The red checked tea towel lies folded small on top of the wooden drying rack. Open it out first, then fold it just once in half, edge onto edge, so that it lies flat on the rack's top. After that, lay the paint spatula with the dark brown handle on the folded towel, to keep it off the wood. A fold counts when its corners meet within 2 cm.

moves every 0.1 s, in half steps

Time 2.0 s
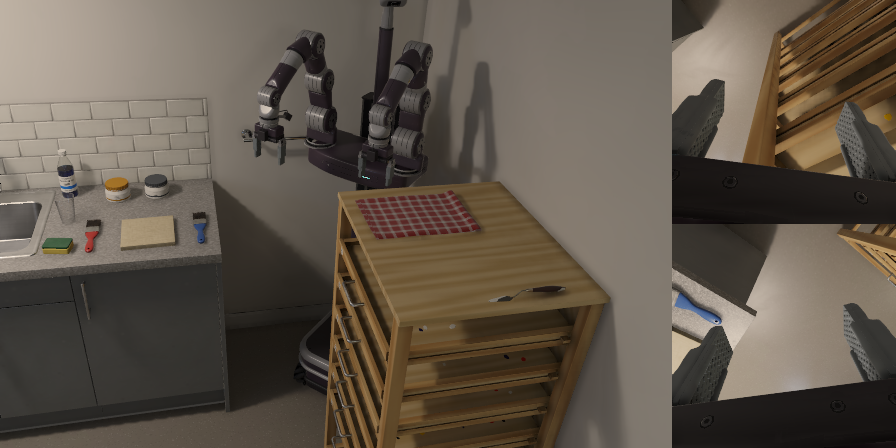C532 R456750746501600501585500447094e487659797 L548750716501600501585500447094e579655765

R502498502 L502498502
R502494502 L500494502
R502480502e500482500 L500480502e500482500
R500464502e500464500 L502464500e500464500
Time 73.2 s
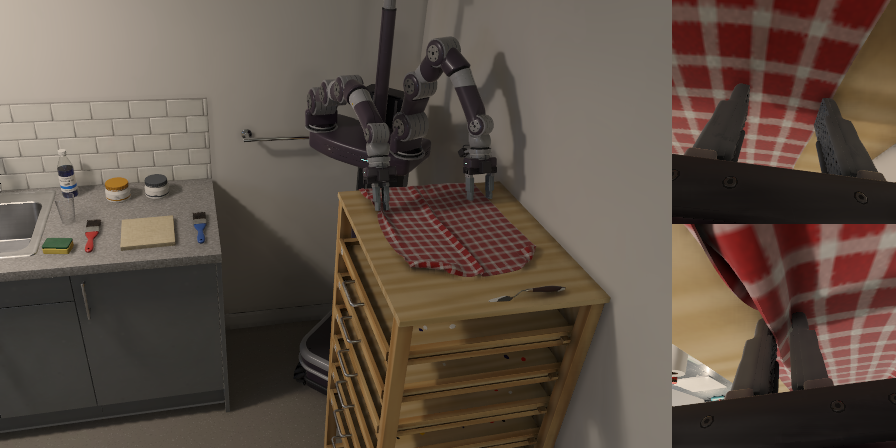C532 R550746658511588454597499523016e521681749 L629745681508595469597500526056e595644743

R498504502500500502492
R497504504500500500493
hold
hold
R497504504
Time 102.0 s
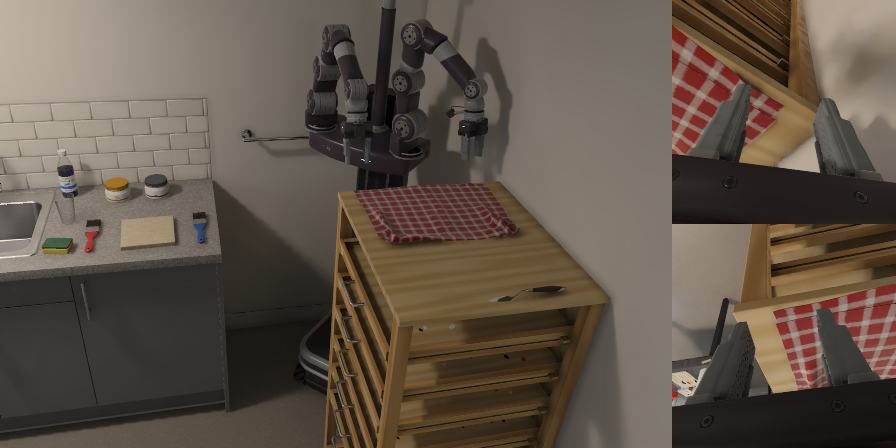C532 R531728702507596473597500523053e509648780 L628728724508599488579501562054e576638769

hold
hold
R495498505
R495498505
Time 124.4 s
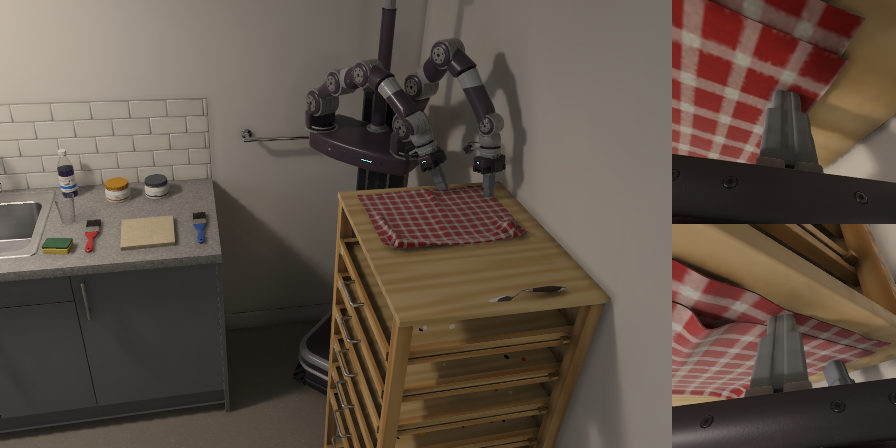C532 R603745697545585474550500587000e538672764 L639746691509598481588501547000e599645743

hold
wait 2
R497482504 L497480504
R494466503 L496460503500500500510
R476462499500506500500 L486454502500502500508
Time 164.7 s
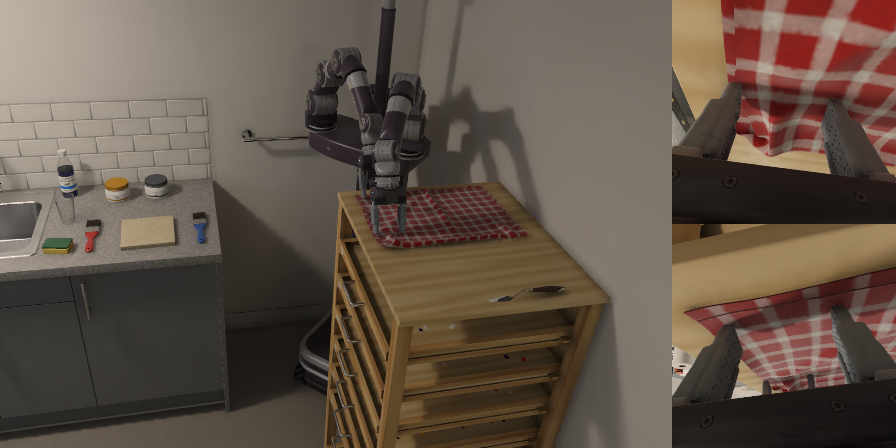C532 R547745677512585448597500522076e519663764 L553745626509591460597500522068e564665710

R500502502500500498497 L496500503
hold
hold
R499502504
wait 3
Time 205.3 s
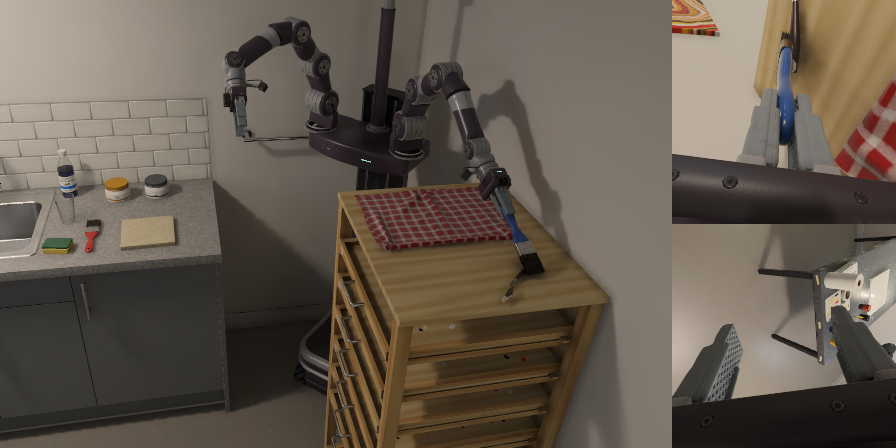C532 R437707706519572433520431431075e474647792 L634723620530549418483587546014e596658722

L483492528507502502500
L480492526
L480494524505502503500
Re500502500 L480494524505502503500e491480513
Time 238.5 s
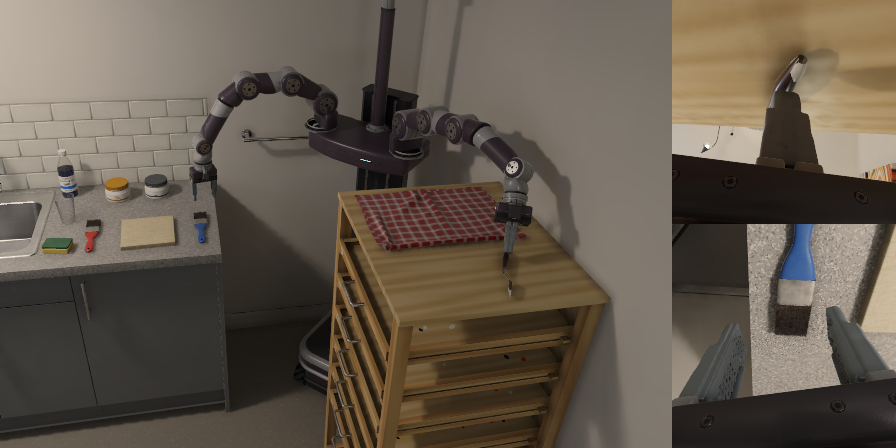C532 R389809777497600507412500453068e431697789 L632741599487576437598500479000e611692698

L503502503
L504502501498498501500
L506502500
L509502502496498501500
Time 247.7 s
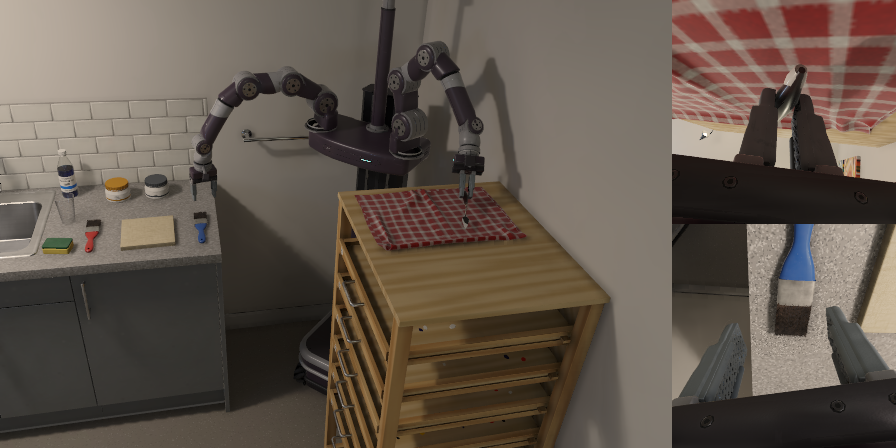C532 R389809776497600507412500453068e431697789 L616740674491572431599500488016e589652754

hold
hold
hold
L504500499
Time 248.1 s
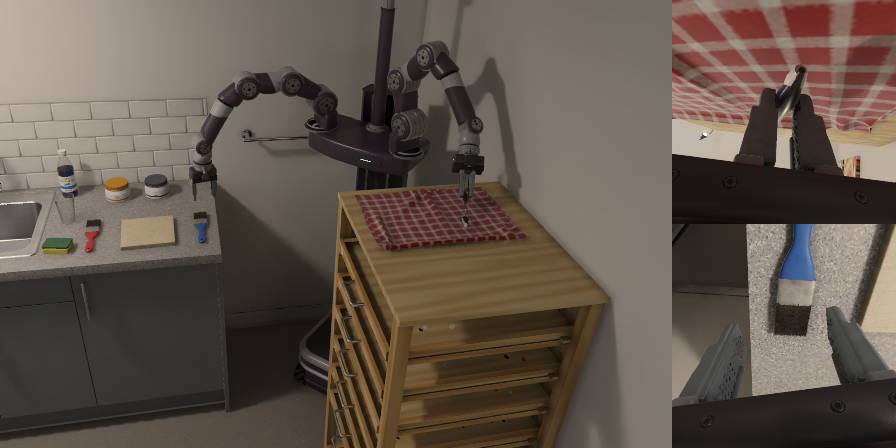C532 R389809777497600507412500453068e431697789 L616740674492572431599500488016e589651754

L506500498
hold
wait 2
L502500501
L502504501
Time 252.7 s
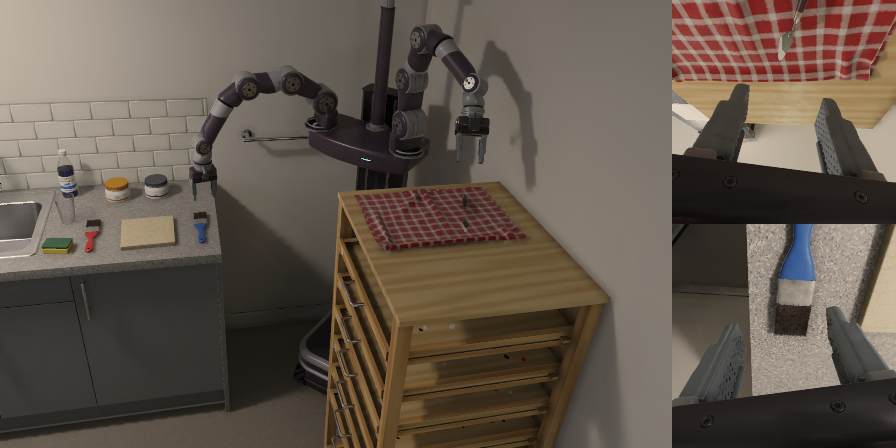C532 R389809777497600507412500453068e431697789 L613707669496583445600500493057e584639759

hold
L503500503
hold
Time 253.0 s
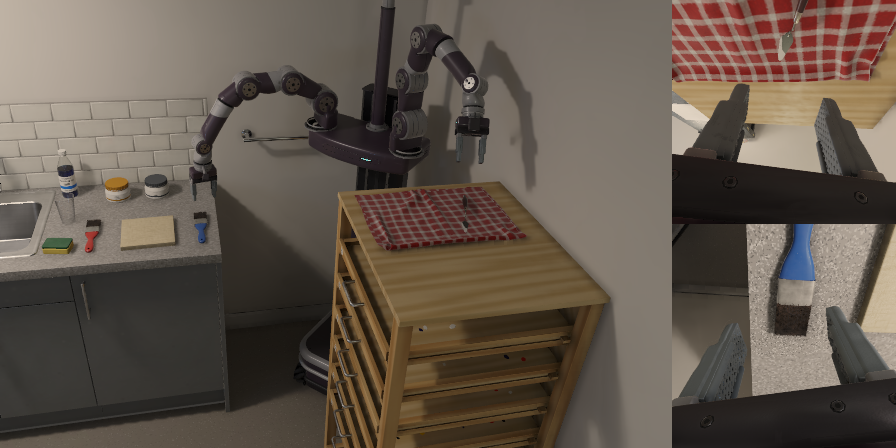C532 R389809777497600507412500453068e431697789 L613707669496583445600500493057e584639759

L503498503
done
